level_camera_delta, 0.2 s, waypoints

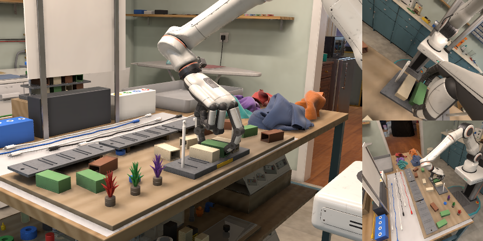R 105 319 1114, -1 100 1, 80 1 -60, 71, tips 22 21 177, 34 112 178, 9 113 178, -14 57 91, -30 56 82. Base. Camera 1233, 1 23 97, 100 -3 0

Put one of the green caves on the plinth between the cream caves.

R500500500500500500484t501519497i499489499m499490498r500500496l501501496 B500500500
